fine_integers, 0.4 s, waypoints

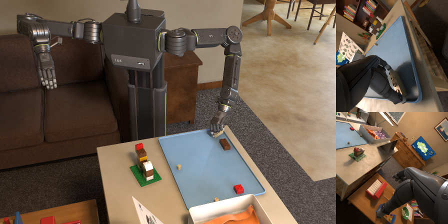R 440 -227 360, 0 0 -100, 79 61 0, 81, tips 13 -10 103, 18 89 104, 3 90 105, -11 90 102, -24 88 86. L 162 454 21, 9 17 -98, -86 51 1, 45, tips 12 6 103, 14 -66 106, 5 -37 59, -8 -33 53, -17 -32 46. Base. Camera 1500 554 1054, -80 -21 -57, -26 96 1
43972,-22655,36021,-13897,-28168,-27,8060,1254,-1034,10330,1772,8904,10425,333,8952,10525,-1052,8994,10217,-2366,8787,8574,16162,45381,2111,-14732,25778,1534,4501,1160,617,10344,1358,-6636,10584,527,-3652,5901,-790,-3335,5257,-1696,-3213,4579,0,0,0

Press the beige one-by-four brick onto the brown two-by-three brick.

43968,-22501,36051,-13992,-28147,-53,8060,1253,-1026,10332,1776,8898,10428,330,8947,10526,-1056,8989,10218,-2368,8783,8577,16171,45461,1852,-14718,25783,1516,5035,1194,1077,10323,1347,-6948,10583,525,-3652,5890,-804,-3352,5345,-1654,-3211,4554,3,4,-4
